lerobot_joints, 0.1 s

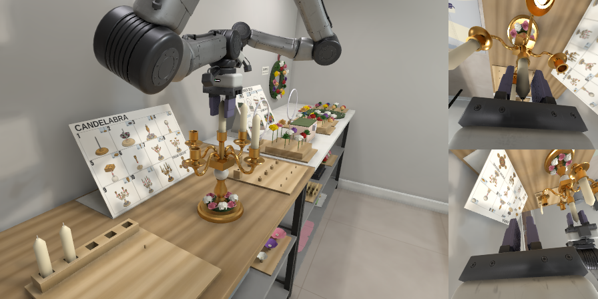R joints -38 23 12 140 52 -79 -49, 222 -255 390, 28 49 -82, -86 50 0, 15. L joints 30 23 -98 127 27 -98 -6, 155 32 316, 0 0 -100, 95 -32 0, 34. Torso joints 723. Base. Camera 0 749 473, 19 -92 -34, -98 -21 2
{"right_j1.pos": -38.4, "right_j2.pos": 23.0, "right_j3.pos": 11.8, "right_j4.pos": 140.1, "right_j5.pos": 52.1, "right_j6.pos": -78.7, "right_j7.pos": -49.2, "right_grip.pos": 16, "left_j1.pos": 30.0, "left_j2.pos": 23.1, "left_j3.pos": -98.5, "left_j4.pos": 126.6, "left_j5.pos": 26.6, "left_j6.pos": -98.3, "left_j7.pos": -6.1, "left_grip.pos": 36, "t1.pos": 722.6, "forward.pos": 0.0, "left.pos": 0.0, "turn_left.pos": 0.0}

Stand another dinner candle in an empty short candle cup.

{"right_j1.pos": -38.4, "right_j2.pos": 23.0, "right_j3.pos": 11.8, "right_j4.pos": 140.0, "right_j5.pos": 52.1, "right_j6.pos": -78.7, "right_j7.pos": -49.2, "right_grip.pos": 16, "left_j1.pos": 30.8, "left_j2.pos": 22.9, "left_j3.pos": -97.2, "left_j4.pos": 130.0, "left_j5.pos": 28.3, "left_j6.pos": -101.8, "left_j7.pos": -5.1, "left_grip.pos": 36, "t1.pos": 722.7, "forward.pos": 0.0, "left.pos": 0.0, "turn_left.pos": 0.0}
